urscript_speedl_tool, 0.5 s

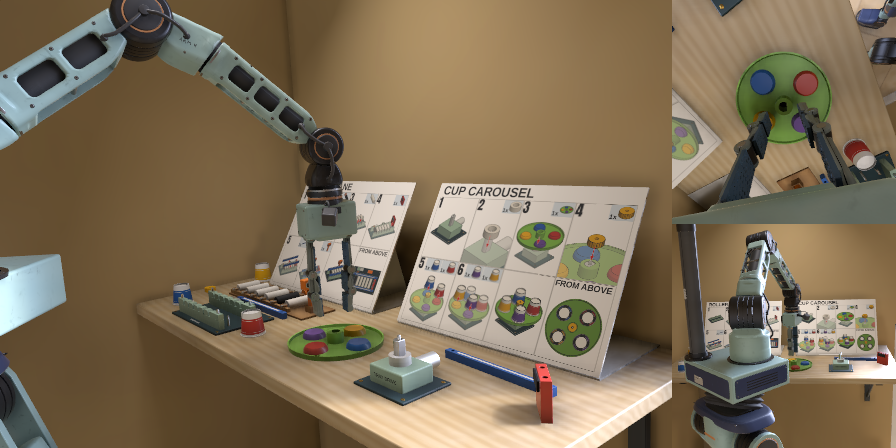R -26 291 1046, 0 100 0, -94 0 -35, 44. Base. Camera 1171, -1 14 99, 100 7 0

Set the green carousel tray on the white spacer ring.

speedl(in_tool([0.001, -0.001, 0.081, -0.02, 0.00, -0.02]), a=5)
rq_move(174)
set_base([0.000, 0.000, 0.000])
